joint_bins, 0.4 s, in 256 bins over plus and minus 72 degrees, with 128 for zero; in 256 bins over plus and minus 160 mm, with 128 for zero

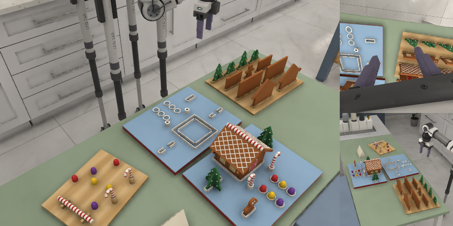R joints -63 109 59 120 57 105 94, 580 -19 255, 0 0 -100, -33 94 0, 67. Torso joints 555. Base. Camera 1254 -780 781, -55 48 -68, 66 75 0

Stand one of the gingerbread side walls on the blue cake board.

112 121 141 122 143 125 119 51 127 128 128 128
